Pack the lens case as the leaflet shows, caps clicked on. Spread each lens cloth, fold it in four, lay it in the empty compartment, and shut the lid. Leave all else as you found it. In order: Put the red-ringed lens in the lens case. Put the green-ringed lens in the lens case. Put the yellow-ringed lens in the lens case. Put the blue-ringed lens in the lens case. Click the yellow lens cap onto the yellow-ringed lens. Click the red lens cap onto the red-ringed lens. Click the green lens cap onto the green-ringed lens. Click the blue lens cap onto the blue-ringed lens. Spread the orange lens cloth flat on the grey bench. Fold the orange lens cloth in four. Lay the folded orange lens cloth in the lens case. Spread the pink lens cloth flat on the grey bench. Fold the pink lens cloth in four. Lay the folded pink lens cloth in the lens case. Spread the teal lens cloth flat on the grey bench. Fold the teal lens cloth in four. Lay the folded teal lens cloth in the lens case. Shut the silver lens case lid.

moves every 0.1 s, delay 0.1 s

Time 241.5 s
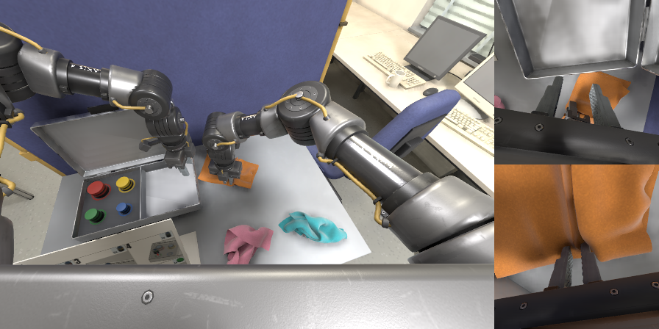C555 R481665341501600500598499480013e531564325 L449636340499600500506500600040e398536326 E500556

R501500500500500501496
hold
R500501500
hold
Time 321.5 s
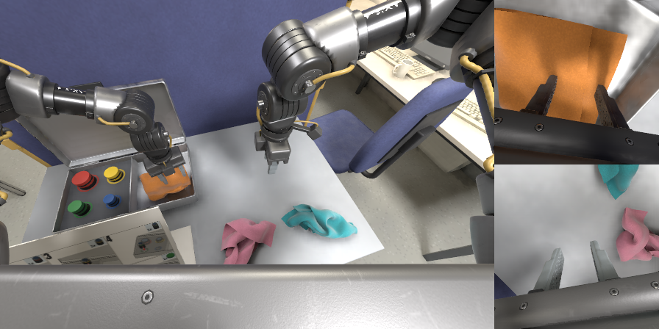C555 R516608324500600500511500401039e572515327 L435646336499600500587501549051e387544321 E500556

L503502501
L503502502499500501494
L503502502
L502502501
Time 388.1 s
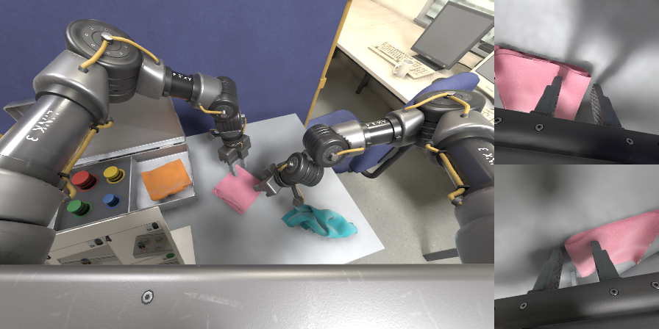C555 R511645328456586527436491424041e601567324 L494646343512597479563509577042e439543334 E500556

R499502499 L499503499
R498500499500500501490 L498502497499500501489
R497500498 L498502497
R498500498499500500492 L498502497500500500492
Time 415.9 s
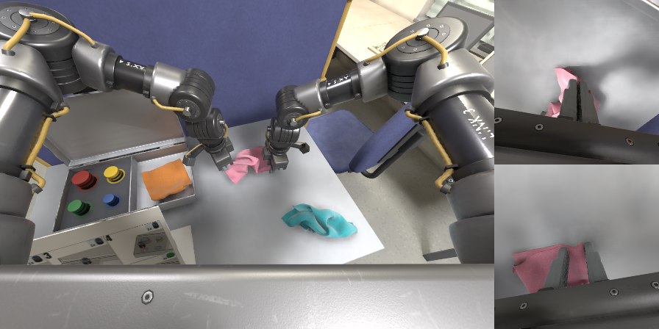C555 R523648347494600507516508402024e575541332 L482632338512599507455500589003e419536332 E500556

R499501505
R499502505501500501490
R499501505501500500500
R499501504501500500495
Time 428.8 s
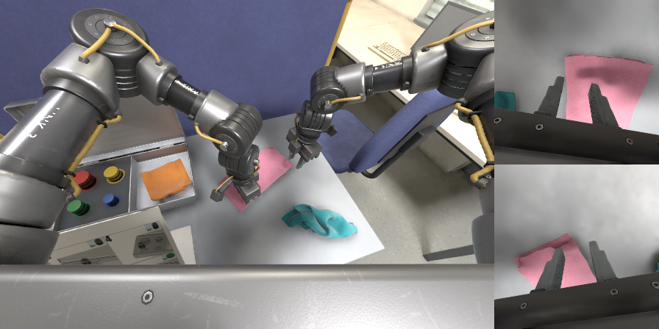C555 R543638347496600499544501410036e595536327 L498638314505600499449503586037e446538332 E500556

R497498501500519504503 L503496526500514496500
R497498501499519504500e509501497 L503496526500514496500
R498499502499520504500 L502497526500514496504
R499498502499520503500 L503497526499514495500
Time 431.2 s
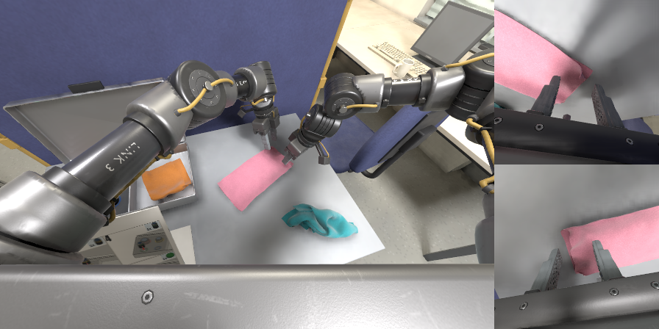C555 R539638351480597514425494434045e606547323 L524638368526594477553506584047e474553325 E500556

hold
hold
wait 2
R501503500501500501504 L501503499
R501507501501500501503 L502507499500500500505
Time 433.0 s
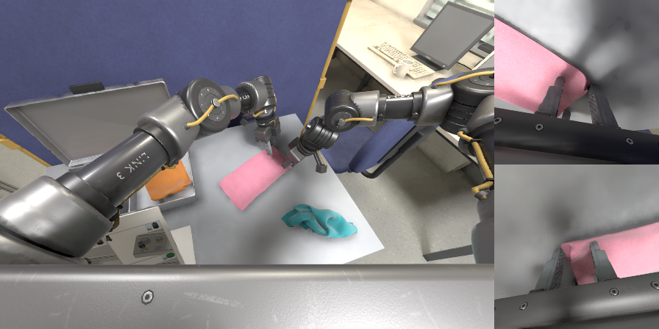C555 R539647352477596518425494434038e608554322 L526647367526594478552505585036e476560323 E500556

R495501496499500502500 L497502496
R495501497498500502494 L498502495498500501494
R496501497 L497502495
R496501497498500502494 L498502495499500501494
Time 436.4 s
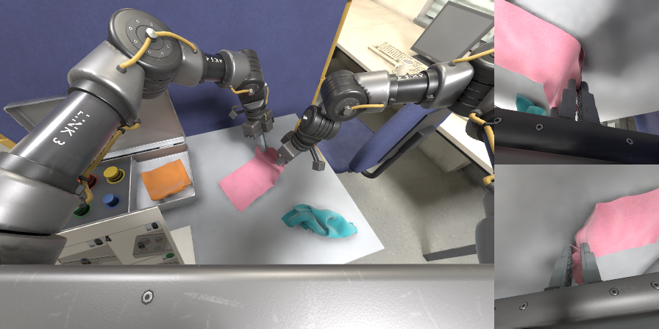C555 R527629341473595514426489433013e602542325 L515630355524593472562507578005e454536331 E500556

R484492486502499496500 L484491485501504498500
R483494486502500496500 L484494484501504498500e475486501
R483497486503499495500 L482497485502504498500
R482499485503499495500 L481498485502504498500
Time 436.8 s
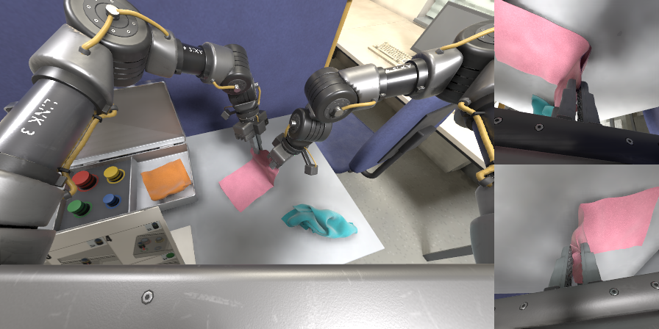C555 R521626335477596516426494433013e591538329 L509627349525593473566503575005e444530332 E500556

R483501485503499495500 L482501485502504497500
R483502486502500496500 L483503485503504497500
R484505486502500497500 L483505486503503497500
R484508486501500497500 L483507486503503497500
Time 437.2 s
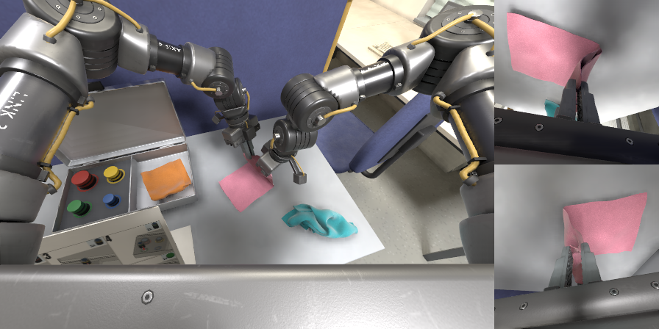C555 R515626330483597519427500432013e582536331 L503627344527593475570499572005e436529332 E500556

R484510486501499497500 L484509486503503496500
R484510486501499497500 L484511486503503496500
R485512487502499497500 L484512487504502497500
R487514488502500497500 L485514488504501498500
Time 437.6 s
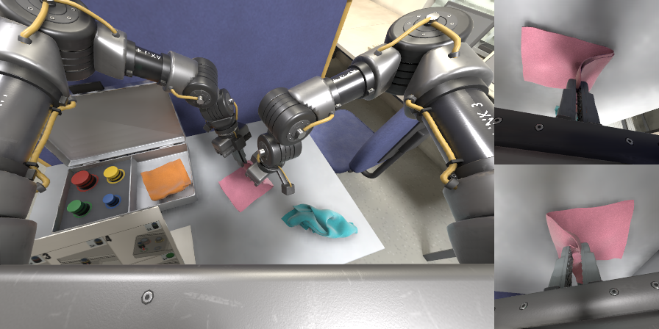C555 R508630324487597520428505431013e566539333 L495631338531592478573492568005e424530331 E500556

R488515489502500497500 L487515488504501498500
R488515490501500497500 L488516489503502497500e479517499
R491512492501499497500 L490513492503501498500e482516499
R493509494 L493509495502501499500
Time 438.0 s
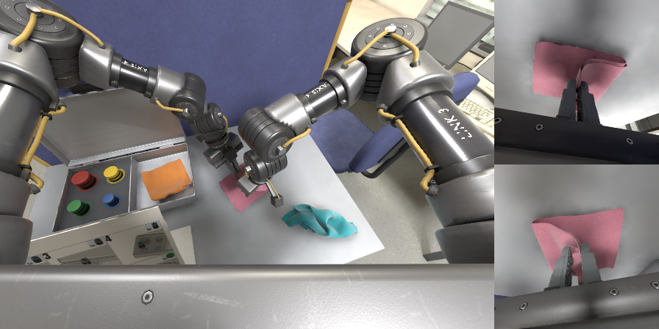C555 R503636321491597522428509431013e555543332 L490636334534592482574486566005e417535331 E500556

L497503498
hold
hold
L500500500
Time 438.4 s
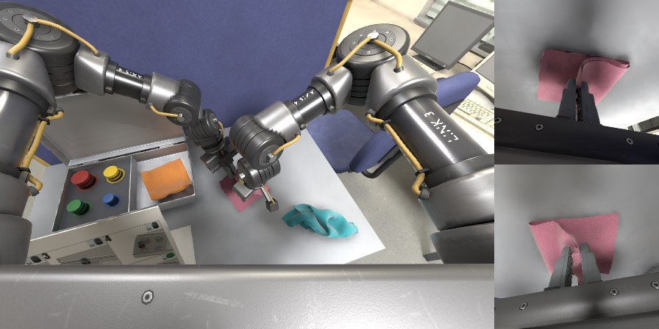C555 R502637319492597523429510431013e553543332 L489638333534592483574485566005e416536331 E500556

hold
hold
R496503494499498500500 L500502498501499500500
R492506489498496500500e491504499 L500505497501498501500
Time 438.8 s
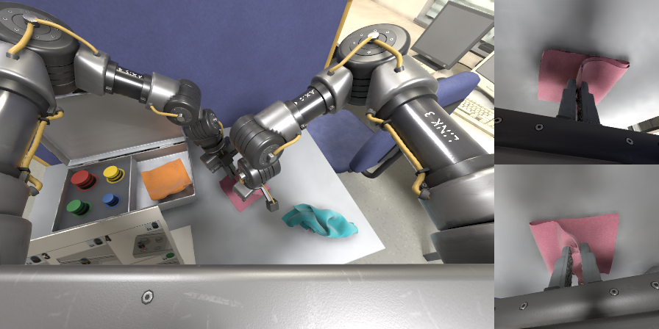C555 R502637319492597523429510431013e553543332 L489638333534593483574485566005e416536331 E500556

R491509488497496500500e492506499 L498507495
R492509492497498501514 L495508495500499501511
R495508494498500502500 L493508493499500501500
R495506495498500502500 L492506493498500503523
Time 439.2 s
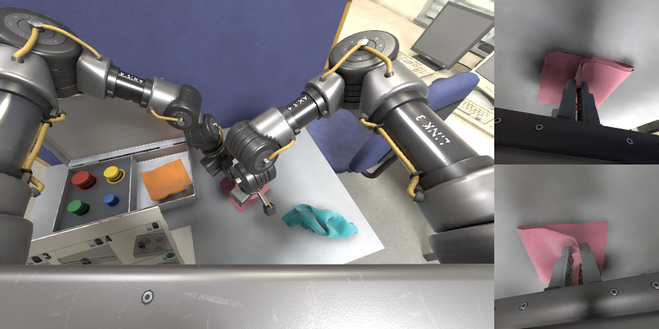C555 R499641316490598519432507427013e551547332 L488641331533593485573485567005e416538331 E500556

R494505493498500503500 L491505491496500504500
R491504491497500503500 L490504490495500505504
R490503490497500503500 L489503490495500505500
R490502490497500502500 L490502491496500505500e500504500
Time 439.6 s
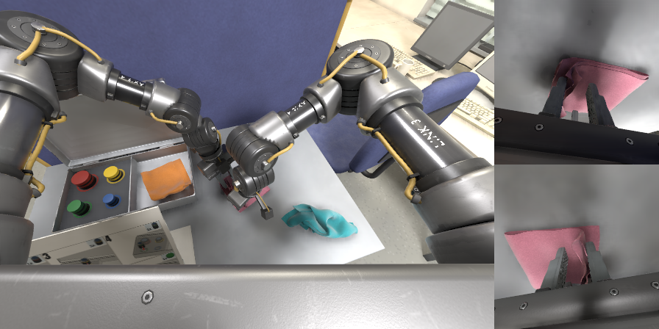C555 R496643313487598516431502427027e550550332 L484643328528594480573492568030e416539331 E500556

R491501491498500502500 L491501492497500504500e496505500
R491500492498500502505 L491501492497500504500e496506500
R492499493498500502500 L492500493
R493499493498500502500 L493499494
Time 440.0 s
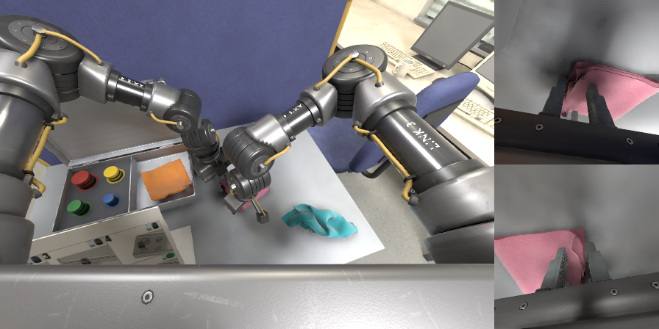C555 R492643310484598513431498427027e549551332 L480644325523594476573499568030e415541331 E500556

R495494495 L495494496
R496490496500500500497 L497489497
R499483499500500500500 L500483499
R502480501 L502480502
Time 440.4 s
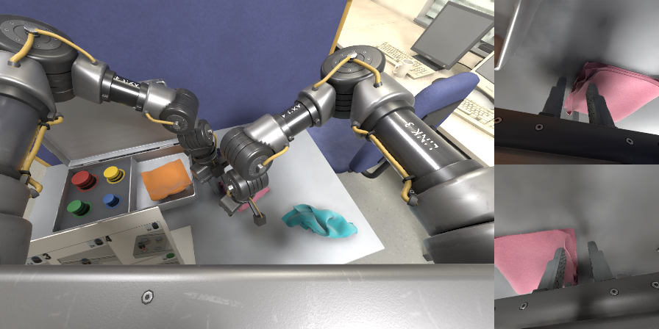C555 R490642308483598512431497428031e548550331 L479642323523594476573500568030e413539331 E500556

R503485503 L502485502
hold
R500499501
hold
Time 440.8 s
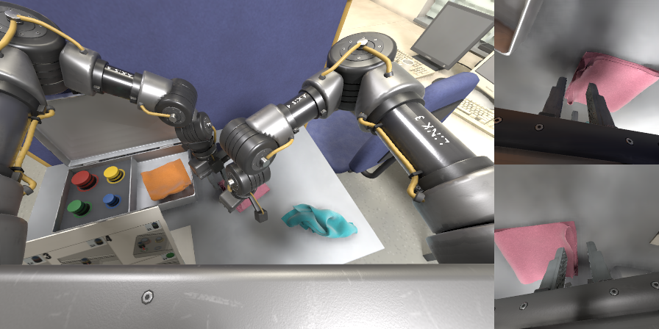C555 R491636308483598512431496428029e549546332 L479636324523594476574500568030e412535330 E500556

hold
hold
hold
R503500500500497501504 L502500499500497500500
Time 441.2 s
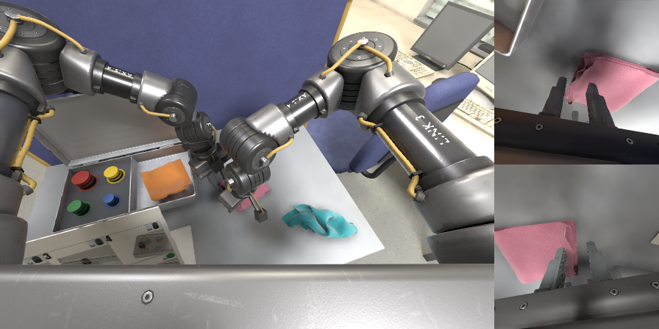C555 R491636309483598512431496428029e549546332 L479636324523594475574500568030e412535330 E500556

R507500502501493502500 L503500498500493500505
R512500504502488503500 L504500497501487501500
R515500505502484504500 L505499496501483502503
R517500505502482504500 L506499495501482502500
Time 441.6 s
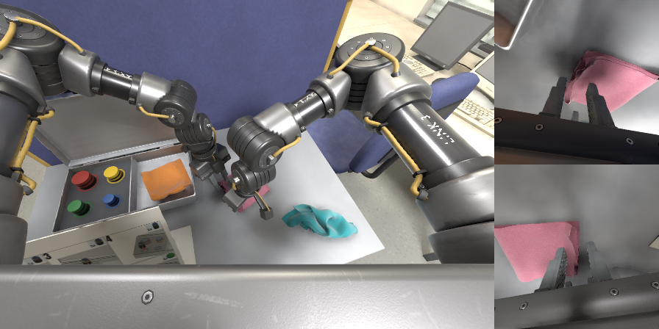C555 R494636309479597511440496420029e558547333 L480636323525595479565500576030e411536330 E500556

R517500504502482504505e539504502 L506499494502482501505
R517499504502482505500 L505499494502481501500
R517499505502483505500 L505499495502481501506
R518500504501482504500 L505499495501482502500
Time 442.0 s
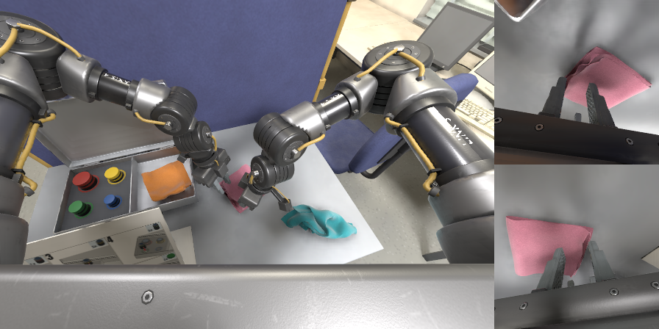C555 R499637311472596508458495409034e569550333 L482637321527595487547499588035e411539330 E500556

R518500505502482504503 L506498495501482502500e507497501
R517500505502482505500 L505499495501482501500e508496501
R516500505502482505500 L505500494502481501503e511497502
R513499506502482505500 L507499495502481502500e516499503
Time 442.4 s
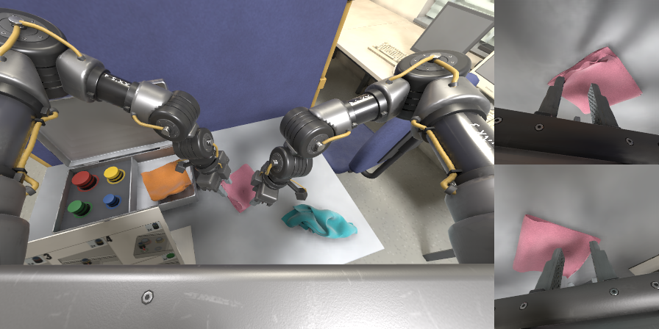C555 R506636313465594503481496402037e585552331 L484636319527596495524499597036e413537330 E500556

R510501506502482504500 L508501494502482502500e519501504
R507502506502482504500 L510503494501482502500e524501504
R505501507502482504504 L511503494501482501503
R503503507501483505500 L511504493501481501500
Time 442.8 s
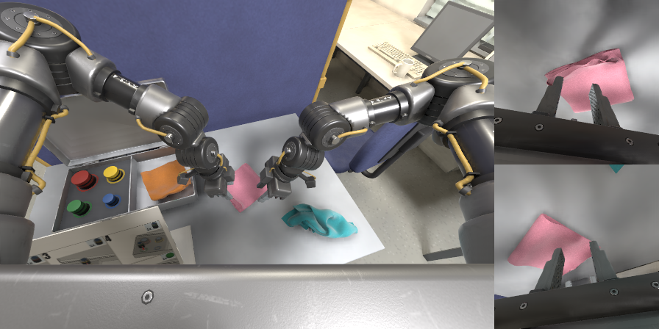C555 R511636315459591495509499400037e598554327 L488636317525597505496496600042e422536332 E500556

R502502508502483505506 L512503494502481501500
R502503508502482505500 L512504493502481502500
R502502507502482504500 L512504493502482502503
R502503507502482504500e502499499 L512504493502482502500
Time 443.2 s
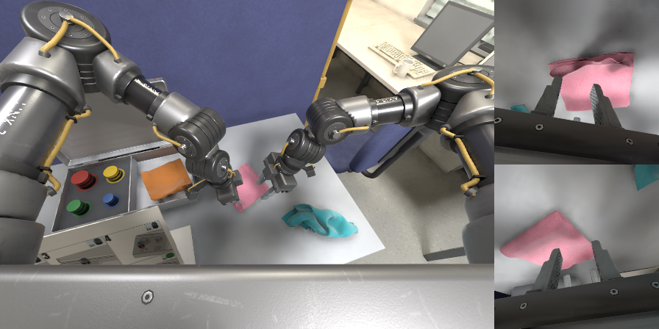C555 R512637319455588487532502405043e601556325 L492637314521597513471494595045e436536333 E500556

R502503507502482504503e500497500 L511504493502481502500
R502503507502482505500 L511504493501481501500
R503502507502483505500 L511504493501482501500
R502501505501487503500 L509502495501486501500
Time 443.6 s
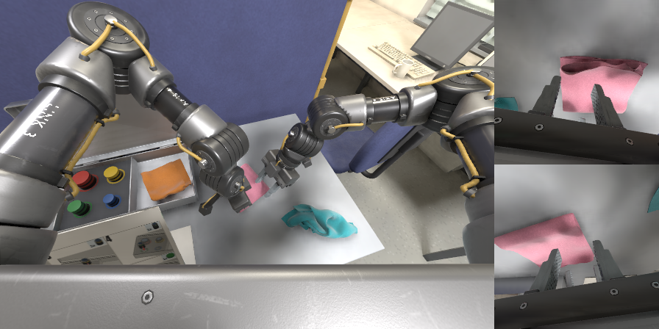C555 R512638321455587479552506415046e601556325 L496639312516597519451491587045e447537332 E500556

R501501503501492502500 L506502497501491501505
R500501501501496501500 L503501498
L500500499500498500500
hold
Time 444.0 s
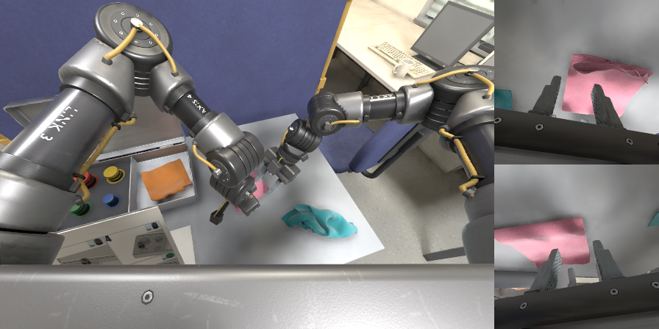C555 R513639322454585474562510422046e600555326 L499640310512597522439490579045e456537331 E500556

L500500500500500500505
L500500500500500500505
L500500500500500500497
hold
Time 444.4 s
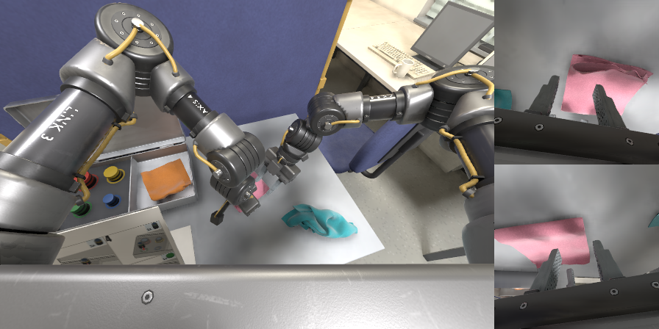C555 R513639322454585475562510422046e601555326 L499640310512597522439490578047e456537331 E500556

hold
R501505500 L501505501
R501510501 L502511501
R501514501 L503514502
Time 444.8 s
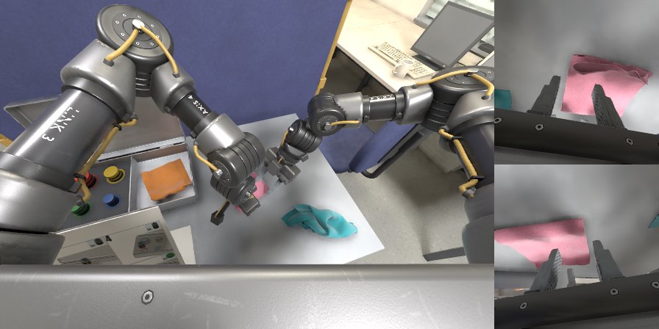C555 R513640323455585475562510422046e601557326 L499642311512597522439490578047e456539331 E500556

R501514501 L503514503
R501512500 L501512502e498517502
R500509500 L500509500e496519503
R500506500 L500506499e496514502
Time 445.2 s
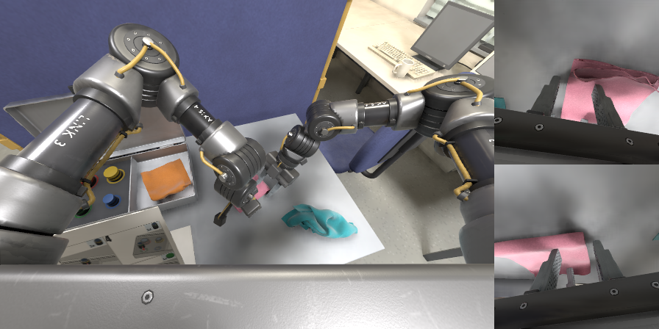C555 R514645323454585475562510422046e600559325 L500646311511597522439490578047e456543331 E500556

R500504500500500500495 L500505500500500500495e499508501
R500503501 L499504501501500501500e502504499
R499502502501500500489 L498504503501500501489
R498502503501500501500 L496503505502500502500
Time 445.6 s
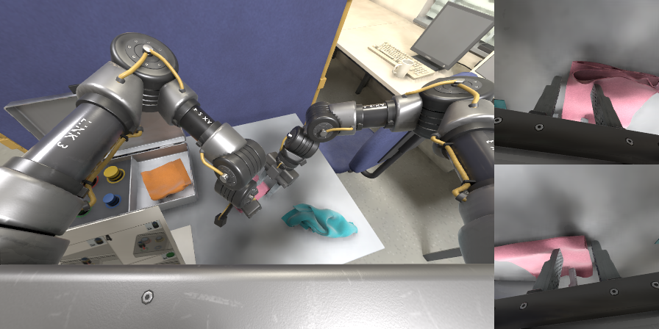C555 R513646324454585475562511422036e600560326 L500647311512597522439490579037e455546332 E500556

R497502503501500501492 L495503507502500502493
R497502504 L495503507
R498501504500500500495 L495503507501500501490
R497501504 L495503507
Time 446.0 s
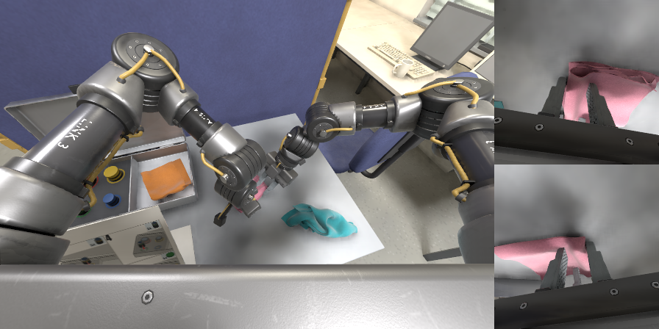C555 R512646324453585476562513423024e599561326 L499647313511597523439488578022e454546332 E500556

R497501504500500499493 L496502505501500501496
R497501503 L497502504
R498500503500500500495 L497502503500500500492
R498500503 L497502504
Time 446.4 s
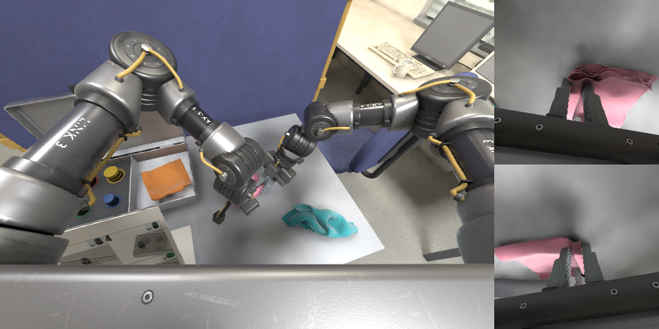C555 R512646325453585476562512423013e598561326 L498646314510597524439487578014e453546332 E500556

R497500504500500500495 L497502503500500500494
R497500504 L497501503
R498499504500500500495 L497501503500500500494
R498499503 L497500503500500500494
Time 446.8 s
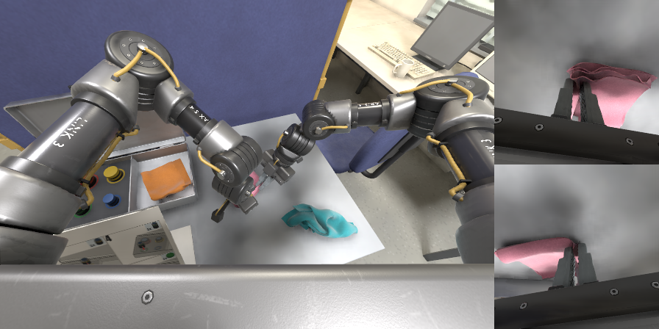C555 R511646326453585476562512423002e597561326 L497646315510597524439487578011e452545332 E500556

R498498503 L497500503500500500495
R499498502 L498499502500500500495
R499497502 L499498501499499500495
R499495501 L499495500
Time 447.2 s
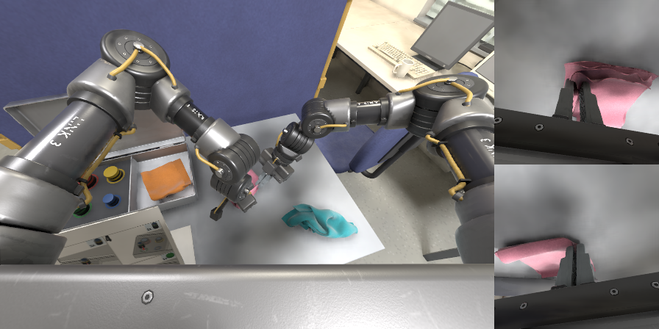C555 R510645327453585476562512423002e597560327 L497646316510597524439487578004e451545332 E500556

R499493501 L499493501500500500500
R499490502 L498490502
R498488503 L498487503
R497486503e498488502 L497486503
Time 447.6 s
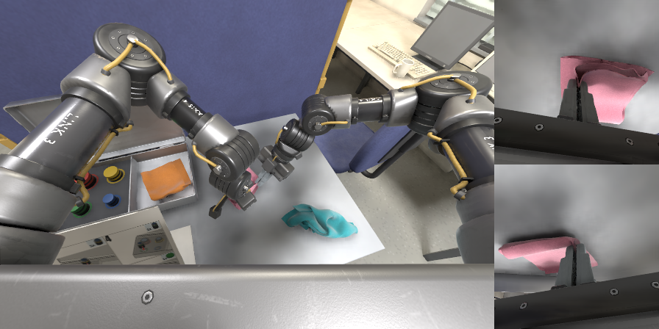C555 R510642328453585476562512423002e597559327 L496643316510597524439487578003e450543332 E500556

R497486503e498488502 L497487503
R497488503e497488502 L497489503
R498492501e497493502 L498492502
R499495501e499498501 L499495501
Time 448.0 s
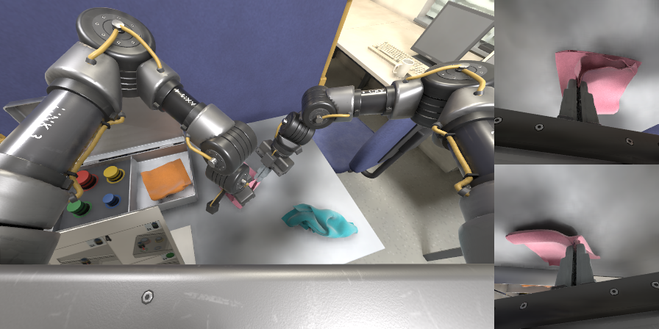C555 R509637329453585476562512423002e596554327 L495638318510597524439487578003e448538332 E500556

hold
hold
hold
hold
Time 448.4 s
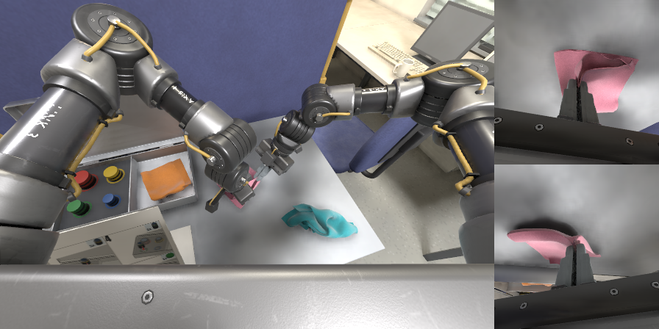C555 R509636329453585476562512423002e596554327 L495637318510597524439487578003e447537332 E500556

R500501499 L500501499
R501504499 L501504499
R502509498 L501508498
R503512497499500499500 L502512496499501500500
R504514495498500498500 L503514495498502499500
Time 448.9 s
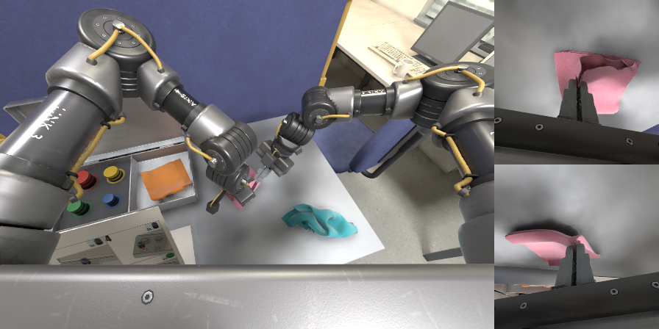C555 R509639328453585475562512423002e596556327 L495640317510597523439488579003e448540332 E500556

R504514495498500498500 L504514495498502498500
R503512495498500498515 L504512495498502498512
R504508495498500498512 L504508494497502498500
R505504493497500497525 L505504493496502498529
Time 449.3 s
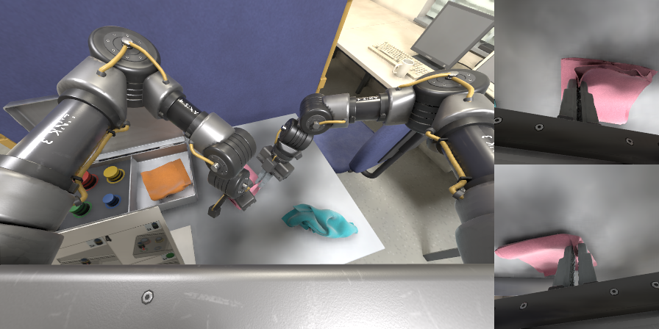C555 R511644326456585473563508423015e595558327 L497645315513597520441491581010e447545333 E500556

R506501492496500497500 L506501492496502497500e495502501
R506499492496500497531 L506500491496502497522
R506498493497500498500 L505498492497502498500
R505498494499500499520 L504498493499502499508
